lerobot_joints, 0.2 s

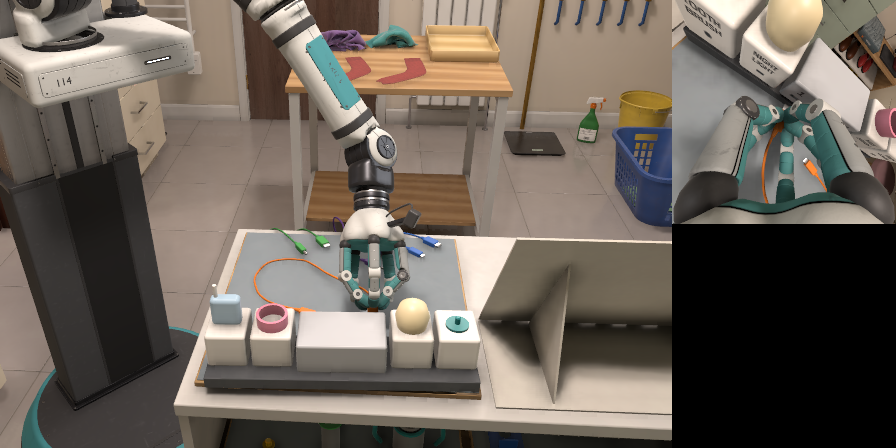R joints -27 71 73 -74 44 -123, 742 158 918, 53 -48 -70, -80 -57 -22, 10, tips 0 -12 142, 9 -4 141, 4 8 141, -7 17 144, -15 -10 143. Torso joints 860. Base. Camera 1299 -414 1560, -64 56 -53, 67 75 0
{"j1.pos": -26.8, "j2.pos": 71.4, "j3.pos": 73.3, "j4.pos": -74.1, "j5.pos": 44.0, "j6.pos": -123.0, "grip.pos": 6, "thumb_x.pos": 0.0, "thumb_y.pos": -12.1, "thumb_z.pos": 142.1, "index_x.pos": 9.4, "index_y.pos": -3.6, "index_z.pos": 141.4, "middle_x.pos": 4.2, "middle_y.pos": 7.6, "middle_z.pos": 141.1, "ring_x.pos": -6.8, "ring_y.pos": 17.0, "ring_z.pos": 143.6, "little_x.pos": -14.9, "little_y.pos": -10.1, "little_z.pos": 142.9, "t1.pos": 860.2, "forward.pos": 0.0, "left.pos": 0.0, "turn_left.pos": 0.0}

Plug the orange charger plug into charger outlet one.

{"j1.pos": -26.1, "j2.pos": 72.5, "j3.pos": 71.0, "j4.pos": -71.7, "j5.pos": 44.4, "j6.pos": -124.3, "grip.pos": 0, "thumb_x.pos": 0.0, "thumb_y.pos": -9.8, "thumb_z.pos": 140.6, "index_x.pos": 6.0, "index_y.pos": -1.7, "index_z.pos": 139.4, "middle_x.pos": 3.1, "middle_y.pos": 4.3, "middle_z.pos": 139.3, "ring_x.pos": -6.1, "ring_y.pos": 7.5, "ring_z.pos": 139.2, "little_x.pos": -9.6, "little_y.pos": -3.1, "little_z.pos": 139.2, "t1.pos": 860.3, "forward.pos": 0.0, "left.pos": 0.0, "turn_left.pos": 0.0}
